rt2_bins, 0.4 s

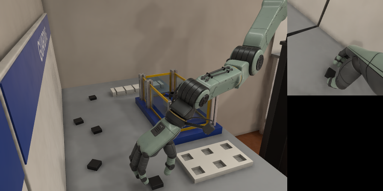R 761 374 47, 1 0 -100, 99 13 1, 53, tips 20 20 149, 27 92 150, 6 92 150, -16 93 145. Base. Camera 900 873 532, -20 -89 -41, -97 23 -4

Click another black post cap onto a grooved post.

0 129 126 114 128 128 128 136 128 128 128 128 128 128 128 128 128 128 128 128 128 128 128
